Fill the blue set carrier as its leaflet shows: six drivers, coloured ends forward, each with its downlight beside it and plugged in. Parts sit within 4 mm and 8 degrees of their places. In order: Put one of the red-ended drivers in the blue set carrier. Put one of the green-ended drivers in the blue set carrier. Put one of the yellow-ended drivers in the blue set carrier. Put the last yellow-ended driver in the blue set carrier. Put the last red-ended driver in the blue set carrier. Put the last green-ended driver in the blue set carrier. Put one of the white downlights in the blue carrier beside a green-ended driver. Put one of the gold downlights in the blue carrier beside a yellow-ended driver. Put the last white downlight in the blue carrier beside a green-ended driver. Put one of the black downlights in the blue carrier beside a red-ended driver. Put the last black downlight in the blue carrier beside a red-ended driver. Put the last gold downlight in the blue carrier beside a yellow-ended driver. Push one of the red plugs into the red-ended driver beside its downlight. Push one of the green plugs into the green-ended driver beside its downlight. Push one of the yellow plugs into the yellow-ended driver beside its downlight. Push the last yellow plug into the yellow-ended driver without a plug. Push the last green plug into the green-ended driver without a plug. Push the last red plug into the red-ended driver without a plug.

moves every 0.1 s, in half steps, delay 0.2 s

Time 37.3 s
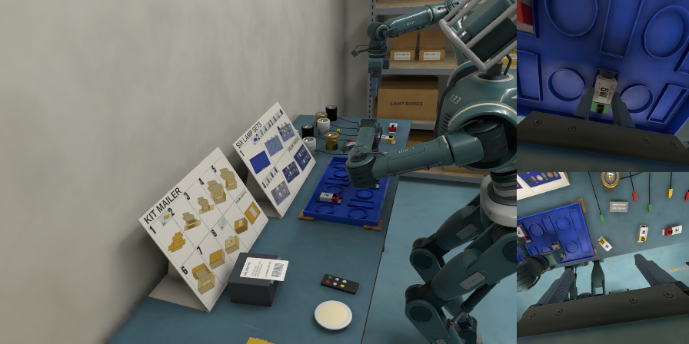C528 R598629632500600500538500593110e670567650 L579698577500600501539499592032e557644505

L500502500500500500515
L500502500500500500507
hold
hold
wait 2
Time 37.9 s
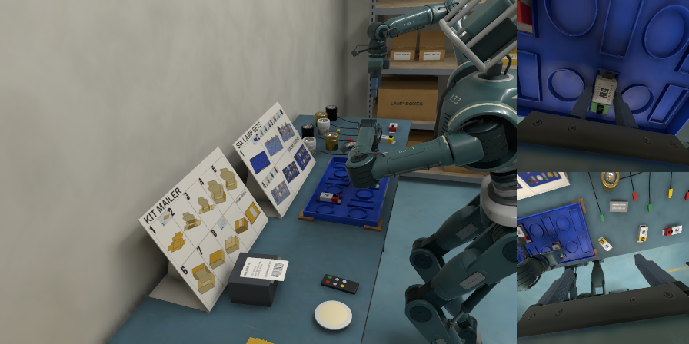C528 R598629632500600500538500593110e670568650 L579698577500600501539499592039e557644505

L500484500
L498464499
L499442496500498500500
L498430487500496500500
L492436464500490500500
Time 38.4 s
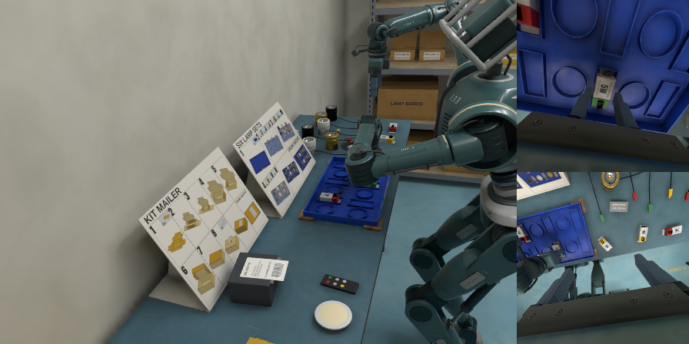C528 R598629632500600500538500593110e670567650 L579691577501600501538498592039e556641505

L486452440498486499500
L483468422498480499500
L481476413500478500500
L480480409500478500500
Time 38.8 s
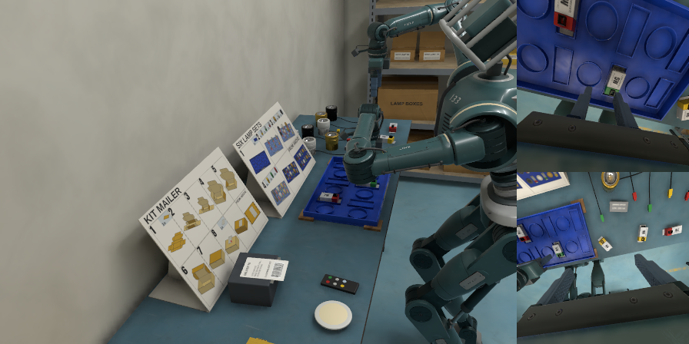C528 R598629632500600500538500593110e670568650 L576680566500600501529499596039e553636495

L479480407498478499500
L479480407498478499500
L480480409498476499500
L480480409498476499500
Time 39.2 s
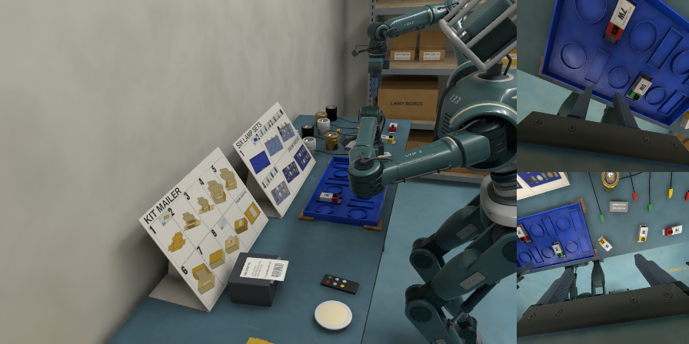C528 R598629632500600500538500593110e670568650 L572676546500600502513499599039e554634474

L481480407498478499500
L481480407498478499500
L481480407498476499500
L480478409498476499500
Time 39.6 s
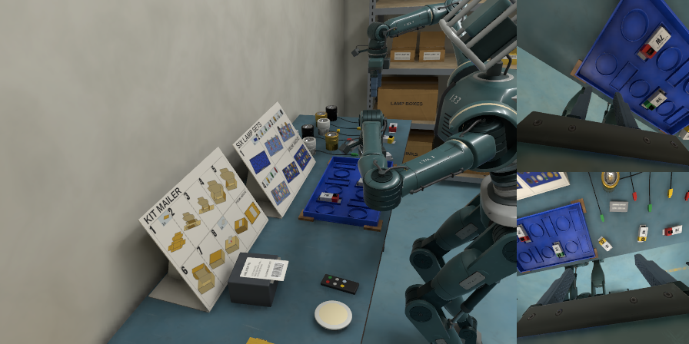C528 R598629632500600500538500593110e670568650 L568671527500600501496499600039e560631453

L480478411500478500500
L479478408500478500500
L480480409498478499500
L479478408498478499500
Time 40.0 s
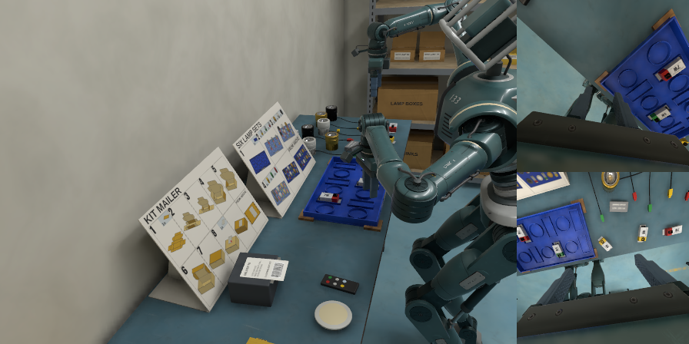C528 R598629632500600500538500593110e670568650 L563667507500600501479499598039e572626434

L481480415498478499500
L485484431500482500500
L489488453499490502500
L494494477
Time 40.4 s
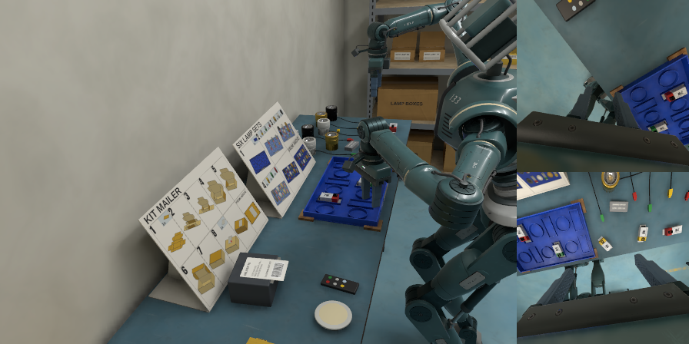C528 R598629632500600500538500593110e670568650 L560663490500600501464499593039e587621421

L498498493498498499500
hold
hold
hold
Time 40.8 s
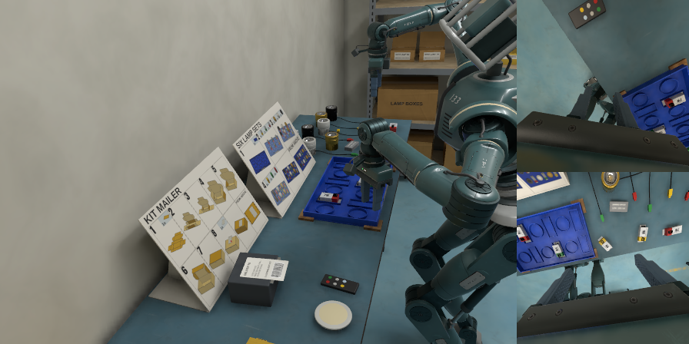C528 R598629632500600500538500593110e670568650 L559662487500600500462500592039e590620420

R501500504
R505498512502504501500
R509496526503506503500
R516496538503510503500e529500502
R521496550505512504500
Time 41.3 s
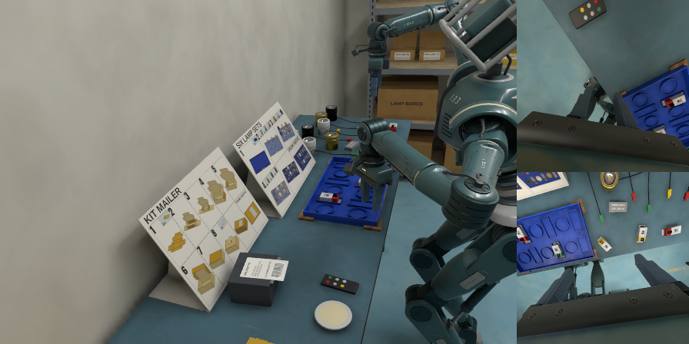C528 R599629633499600501539499592110e672568651 L559662487500600500462500592039e590620420

R527494558505514504500e545506503
R537496567505518506500e553512505
R543498575505520506500e559518505
R549504575505520506500e559524506
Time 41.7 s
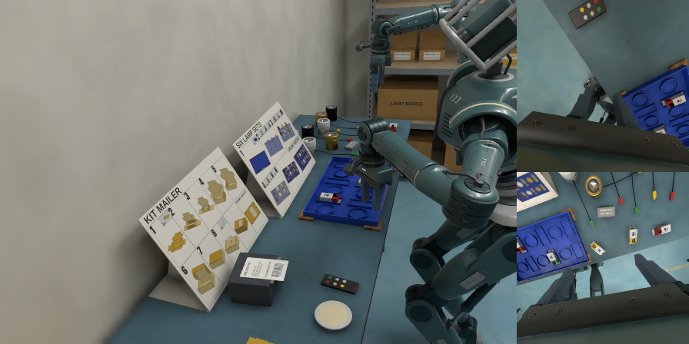C528 R604628644497600504548498588110e681570652 L559662487500600500462500592039e590620420

R555512576503522505500e562532508
R558518573501520504500
R560528567499518502500e557546510
R558538560499518502500
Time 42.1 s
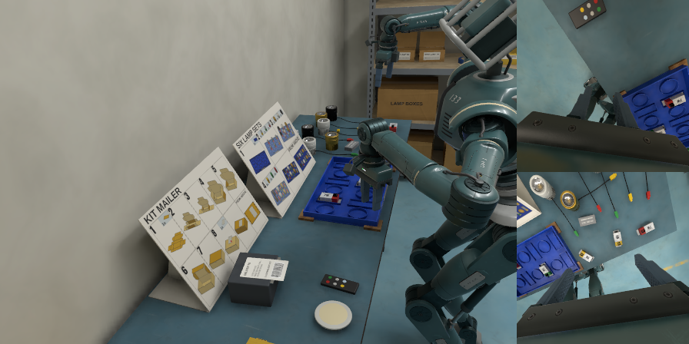C528 R615630660493600507561499579110e695577654 L559662487499600500462500592039e590620420

R554546551498516501500
R546554542494512500500e540562514
R539562532494508500500e531568515
R527566522494504498500e522568517
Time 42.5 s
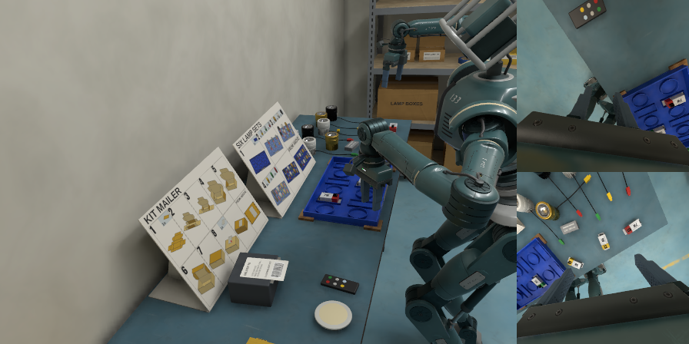C528 R626638672492600505570502572110e705589656 L559662487500600500462500592039e590620420

R517566513494500498500e510566517
R505564504493496496500e501564519
R497562497495494496500e491562518
R490558493497492495500e484556518
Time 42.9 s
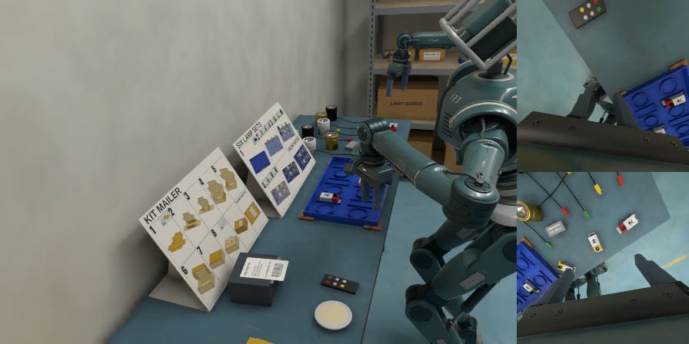C528 R631652676492600500571505570110e708603660 L559662487499600500462500592039e590620420

R484550491499490496500e480548517
R479544488499488496500
R479538488501488496500e475534516
R479532488501488496500
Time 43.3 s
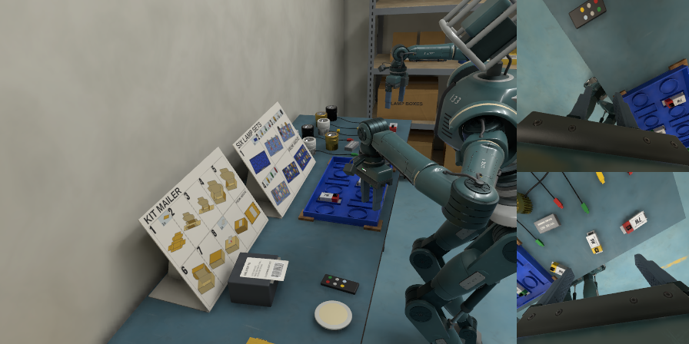C528 R629662675495600498567505574110e705611663 L559662487499600500462500592039e590620420

R478524490503488497500 L500500500
R482520491503490497500
R486514492503492497500
R489510495502492499500
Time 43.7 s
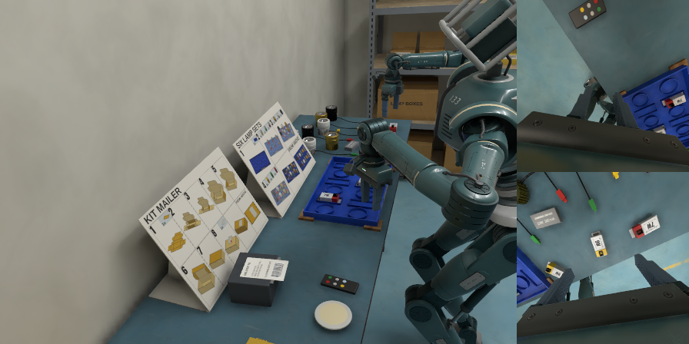C528 R624670672498600499560502580110e699618666 L559662487499600500462500592039e589621420

R492506498502494499500
R494502498
hold
R500500500
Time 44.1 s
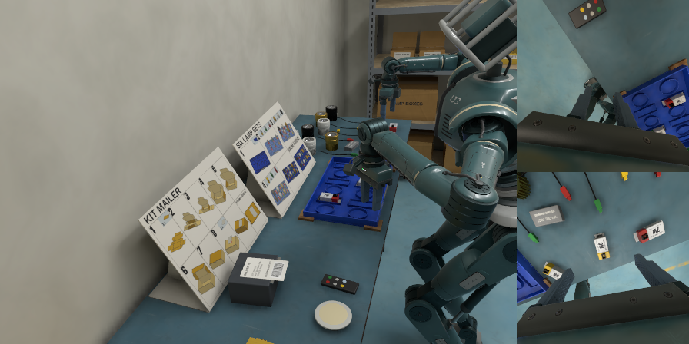C528 R622672671500600500556500583110e696620667 L559662487499600500462500592039e589621420

hold
hold
hold
R500506500500500500496
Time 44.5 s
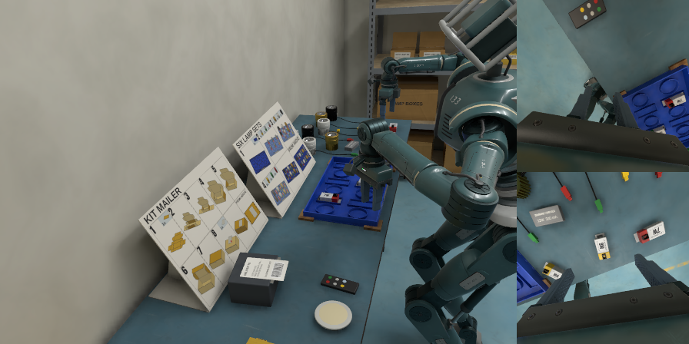C528 R622672671500600500556500583110e696620667 L559662487499600500462500592039e589621420

R500512500500500500485
R500522500
R502530501500500500486
R502536501
R500536500500500500485
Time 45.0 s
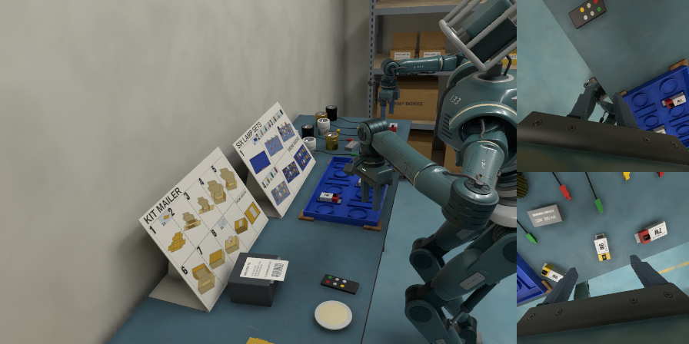C528 R622674671500600500556500583095e696620667 L559662487499600500462500592039e590621420

R498538499
R498536499500500500486
R500536500
R500534500500500500494
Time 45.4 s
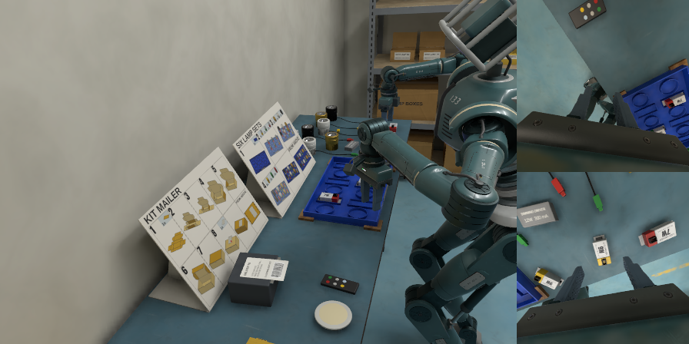C528 R622683671500600500556500583067e696622667 L559662487499600500462500592039e590621420

R500526500
R500518500
hold
hold
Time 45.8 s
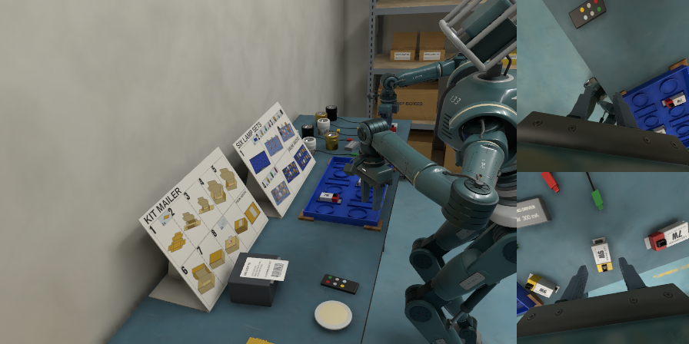C528 R622689671500600500556500583056e695623667 L559662487499600500462500592039e590621420

hold
hold
R500508500500500500503
R500518500500500500494
R500530500
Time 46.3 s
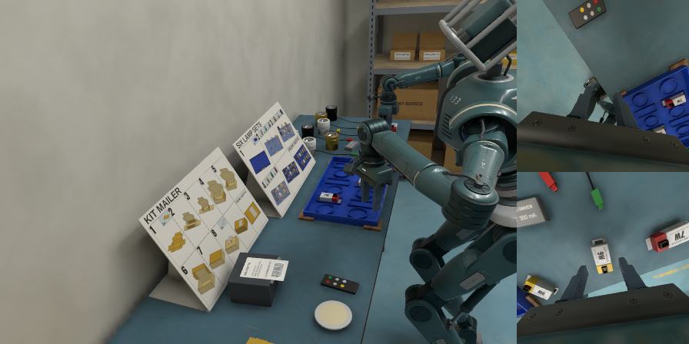C528 R622690671500600500556500583058e695623667 L559662487499600500462500592039e590621420

R500538500499500502494
R502534499
R502522499502502501500
R500510500
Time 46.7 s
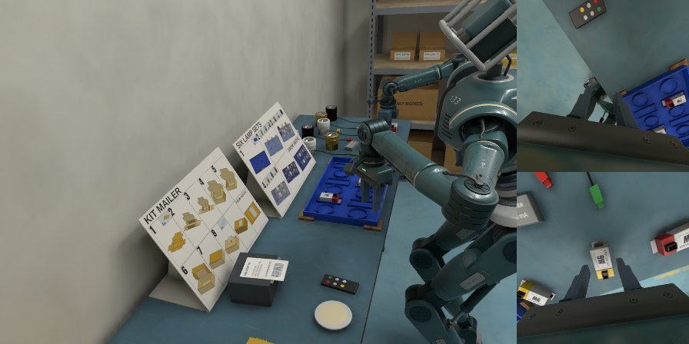C528 R622697671500600500556500583048e695624667 L559662487499600500462500592039e590621420

R498504499500500500500
hold
hold
R500498500500500500495
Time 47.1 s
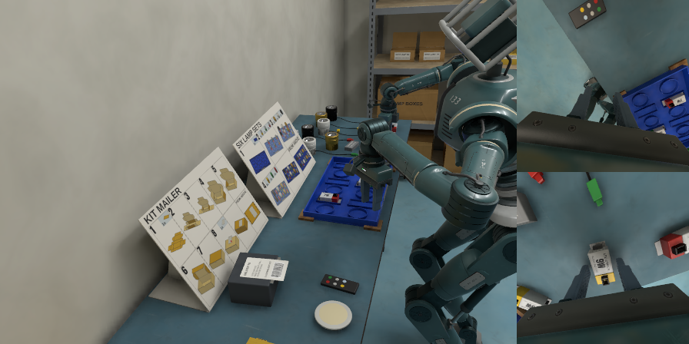C528 R622699671500600500556500583048e694625667 L559662487499600500462500592039e590621420

hold
R500500500500500500495
R500500500500500500495
R500500500500500500495
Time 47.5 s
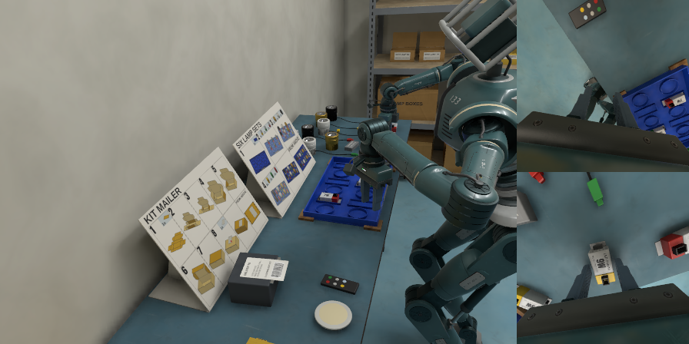C528 R622699671500600500556500583043e694625667 L559662487499600500462500592039e590621420

R500500500500500500495
R500500500500500500495
R500500500500500500495
hold
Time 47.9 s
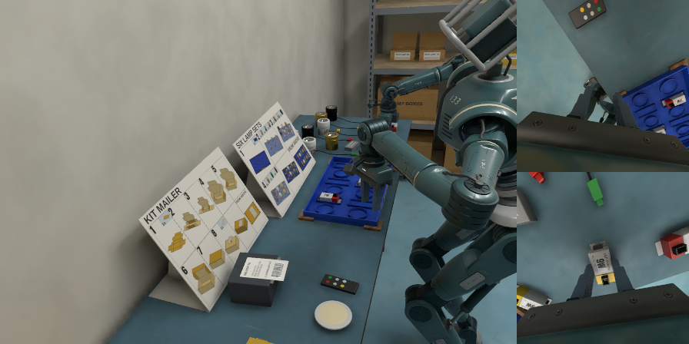C528 R622699671500600500556500583033e694625667 L559662487499600500462500592039e590621420

R500500500500500500495
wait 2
R498484499500500500504
R497466497
R493442494
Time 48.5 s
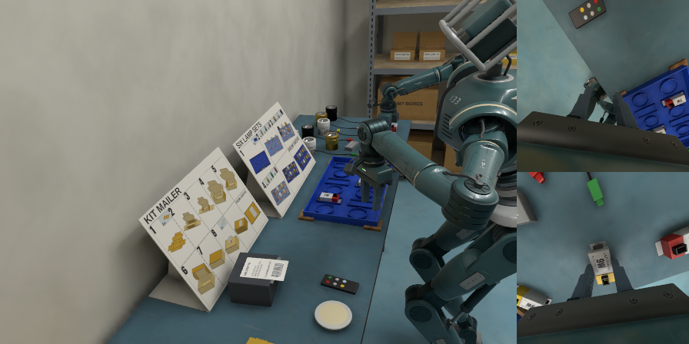C528 R622698671500600500556500583032e694625667 L559662487499600500462500592039e590621420

R489432488
R472442475500498500500
R455464456500494500500
R438486441500492500500
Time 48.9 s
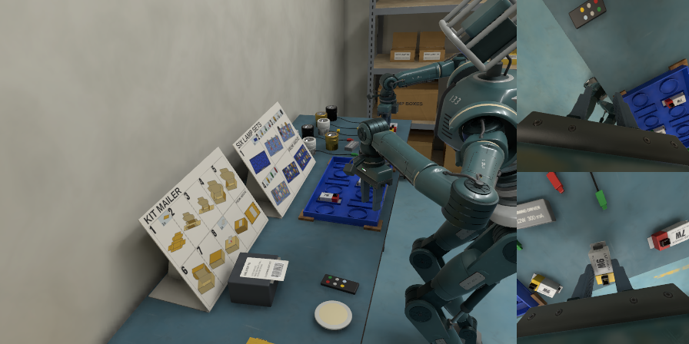C528 R619685668499600500556500583032e693624667 L559662487499600500462500592039e589621420

R428496433500492500500
R426500431500492500500
R425498428500492500500e407542498
R425500428500492500500
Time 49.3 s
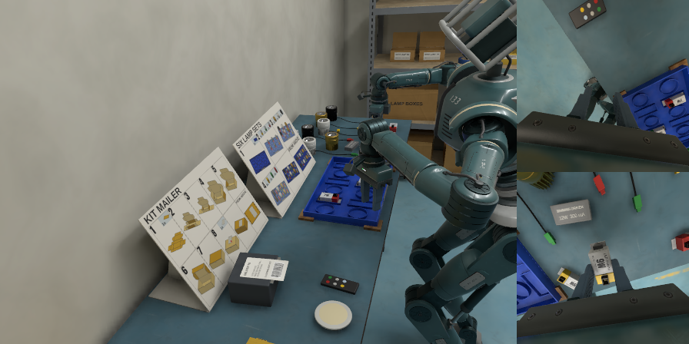C528 R605683655500600501551500586032e678635669 L559662487499600500462500592039e589621420

R426500431500492500500
R427502429500492500500
R427502429500492500500
R427500429499492502500
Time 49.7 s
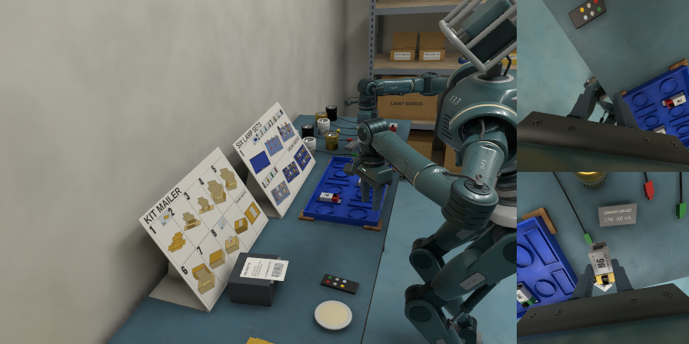C528 R591683642500600501546500589032e663640667 L559662487499600500462500592039e589621420

R430500432499490502500e416504467
R433504435499492502500e422492467
R440514441500494500500
R456530458500496500500
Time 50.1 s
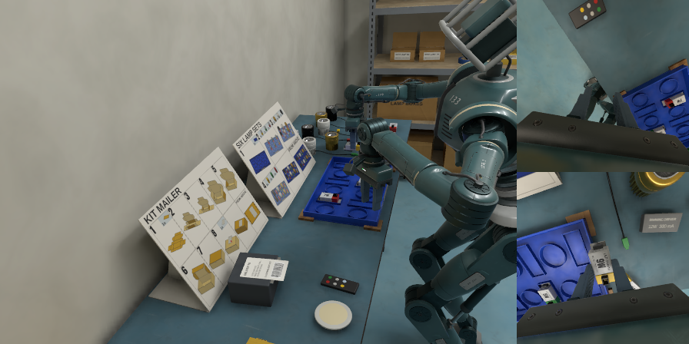C528 R574684625500600501540500592032e639643659 L559662487499600500462500592039e589620420

R472542475
R485540485
R492530491
R497516497
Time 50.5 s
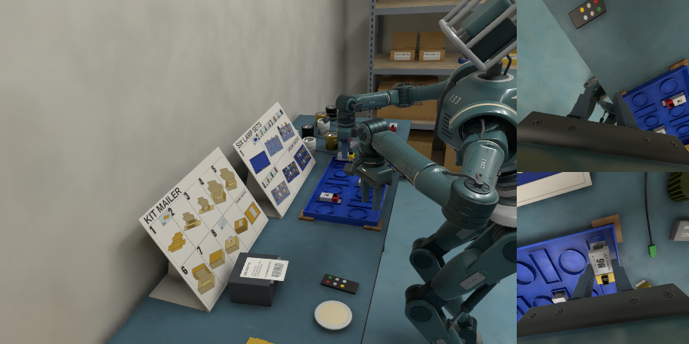C528 R567690619500600501539499592032e632645654 L559662487499600500462500592039e590620420

hold
hold
hold
R500502500
R500506500
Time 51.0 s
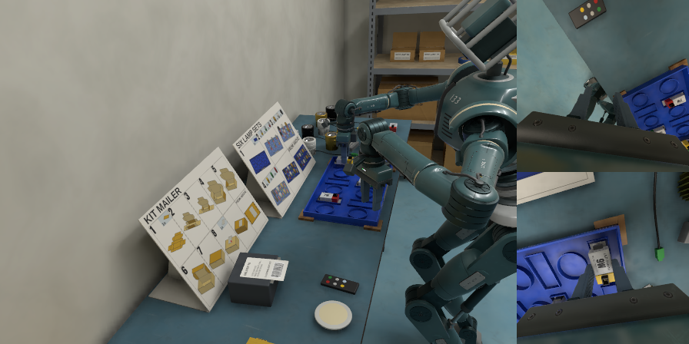C528 R566693618500600501539500592032e632647653 L559662487499600500462500592039e590620420

R500512500
R501514498
R501514498
R500514500
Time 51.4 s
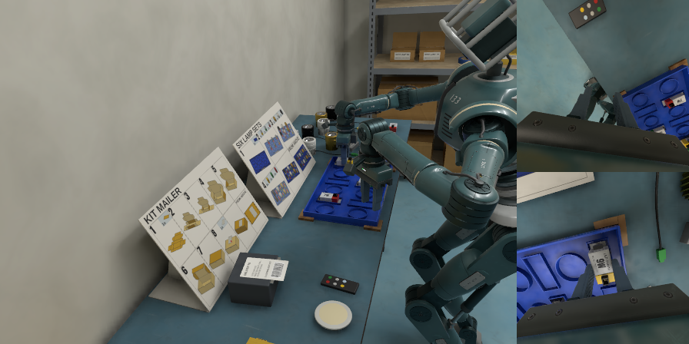C528 R566695618500600501539500592032e632648653 L559662487499600500462500592039e590620420

R500512500
R500508500
hold
hold
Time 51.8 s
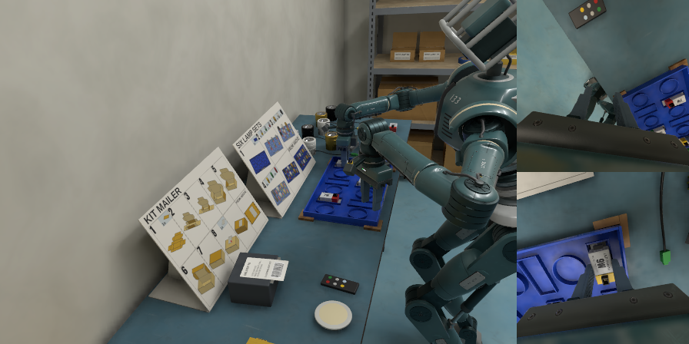C528 R566698618500600501539500592032e632649653 L559662487499600500462500592039e590620420

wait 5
R500502500500500500514
R500502500500500500507
R500500500
hold
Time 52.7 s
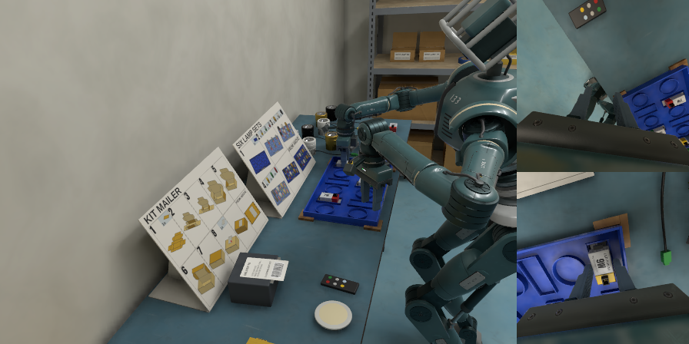C528 R566698618500600500539500592045e632649653 L559662487499600500462500592039e590620420

hold
hold
R500484500
R500466500
R502444501500502500500
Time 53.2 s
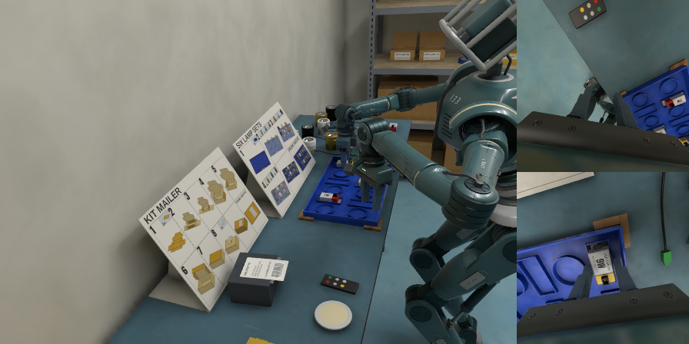C528 R566698618500600500539500592039e632648653 L559662487499600500462500592039e590620420

R504436501500506500500
R508450502500516500500
R514474502500526500505
R520490504500534500500
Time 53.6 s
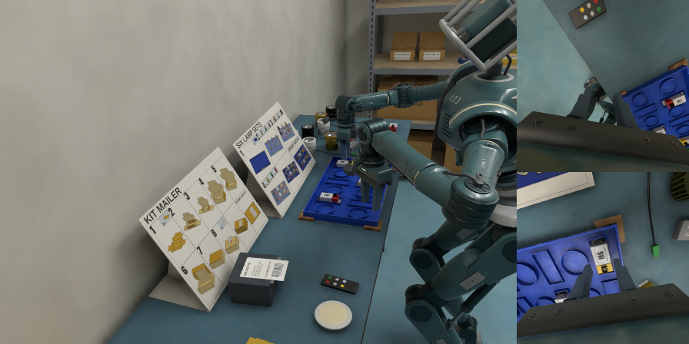C528 R567686618499600500541500591039e632644654 L559662487499600500462500592039e590620420

R521498506500538500497e516488515
R521500506500538500500
R519500506500538500500
R521500506498538499500
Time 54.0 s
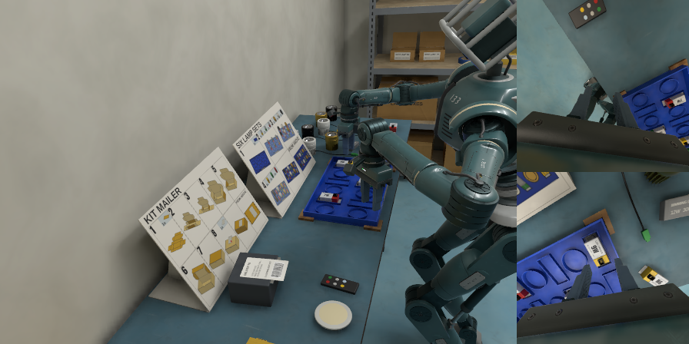C528 R571684619499600501563500578041e635642657 L559662487500600500462500592039e590621420

R521500506498538499500
R521500506500538500500
R519500506500538500505
R519500507500538500500
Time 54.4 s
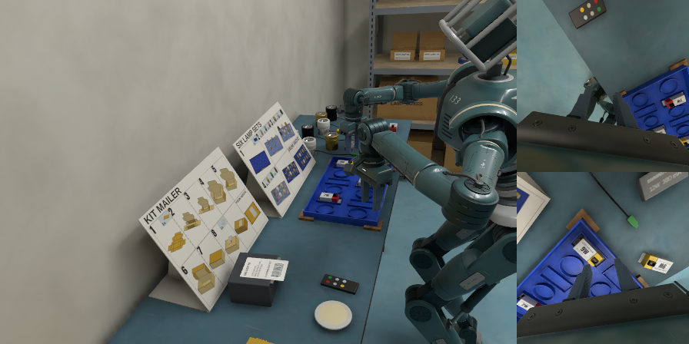C528 R575684620499600500582500557041e639643659 L559662487499600500462500592039e590621420

R521500508501538498500
R521500506501538498500
R521500506500538500500
R521500506500538500500
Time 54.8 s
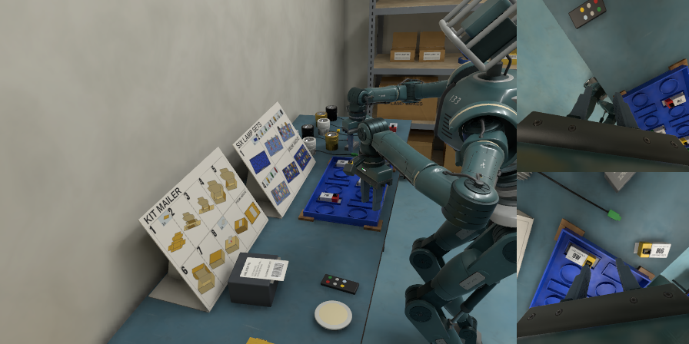C528 R579684622500600501594500535046e642644660 L559662487499600500462500592039e590621420

R521500506500538500500
R521500506500538500500
R519500506500538500500
R521500506500538500500
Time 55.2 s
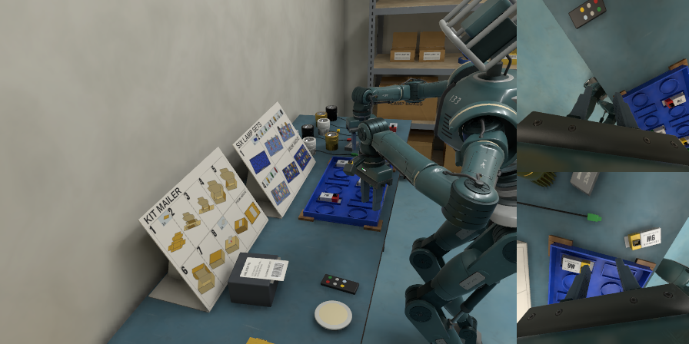C528 R584684623500600501600500504046e647644662 L559662487499600500462500592039e590621420

R521500506500538500504
R521500506500538500500
R519500506500538500500
R520500504498538499500
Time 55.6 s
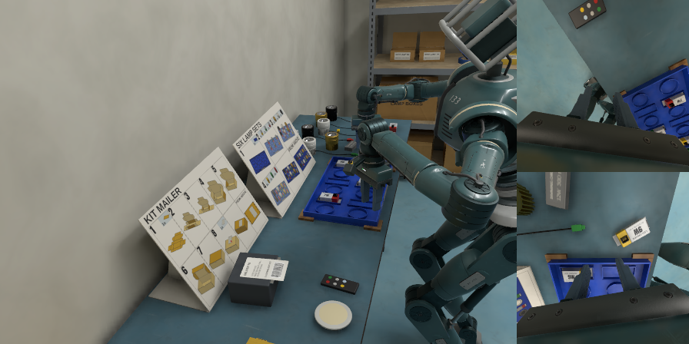C528 R588684624500600501597500476050e651644663 L559662487499600500462500592039e590621420

R521500506498538499500
R521500506500538500500
R521502506500538500500
R519502506500536500500
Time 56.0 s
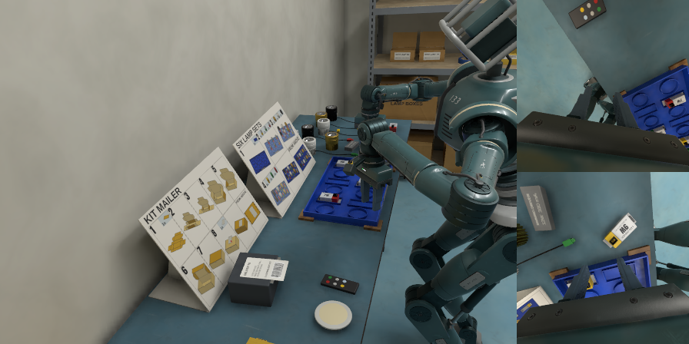C528 R593684625500600500586500449050e656644665 L559662487499600500462500592039e590621420

R521500506500538500500
R521500506500538500500
R521500506500538500504
R521500506500538500500
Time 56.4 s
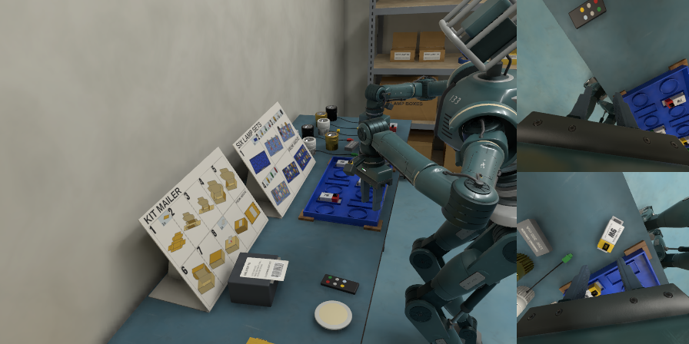C528 R597684626500600500569500427050e660644666 L559662487499600500462500592039e590621420

R521500506500538500500
R519502506500538500500
R519504506500536500500
R521514506500536500500
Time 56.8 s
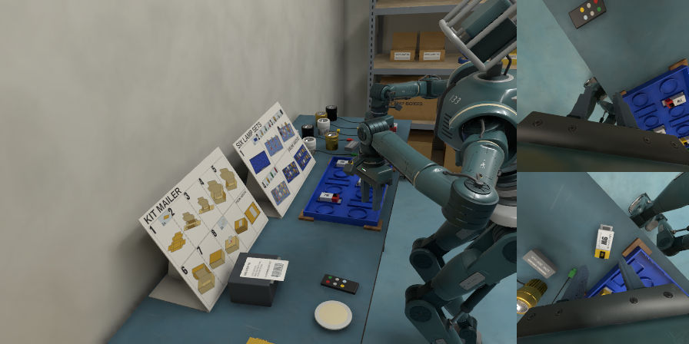C528 R601684628500600500546500411054e665643667 L559662487499600500462500592039e590621420

R519522506500534500503
R516526503498528499500
R512522501498520499496
R506514502
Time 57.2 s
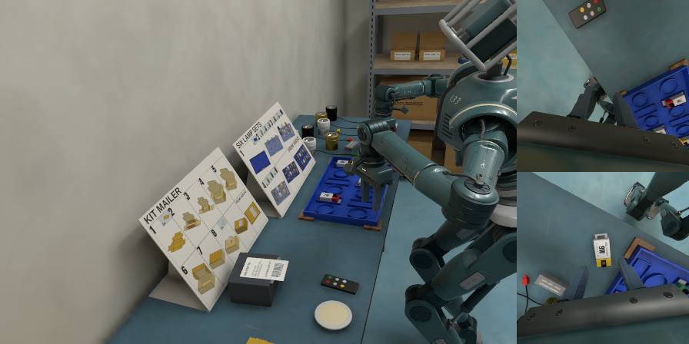C528 R605687629500600500521500402057e670643667 L559662487499600500462500592039e590621420

hold
R500500500501500498500
R500500500
hold
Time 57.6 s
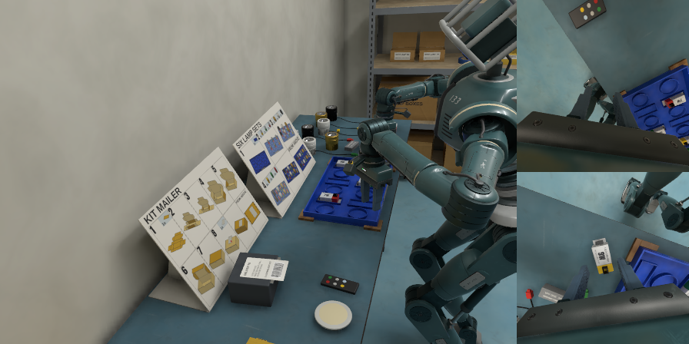C528 R606690629500600499515499401052e671643667 L559662487499600500462500592039e590621420

hold
R500508500
R500518500499500502497
R501532498501502502507
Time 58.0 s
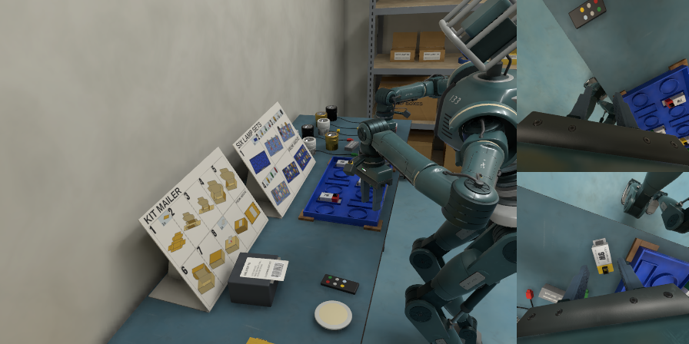C528 R606690629501600500515500401052e671643667 L559662487499600500462500592039e590621420

R498540499
R498534499500500500500
R498522499
R500512500
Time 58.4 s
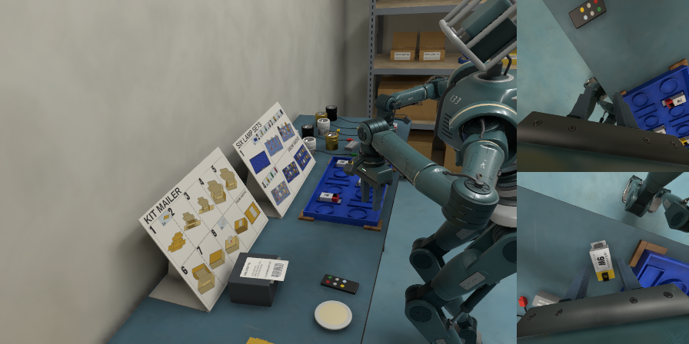C528 R606698629500600500514500401049e672645666 L559662487499600500462500592039e590621420

hold
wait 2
R500500500500500500495
hold
hold
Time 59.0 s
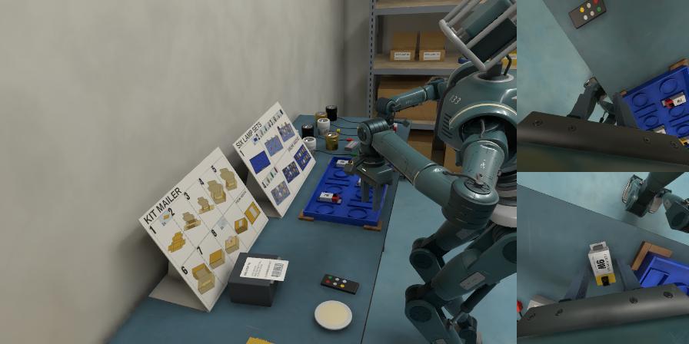C528 R606699629500600500515500401049e672646666 L559662487499600500462500592039e590621420

R500500500500500500495
hold
R500498500500500500495
hold
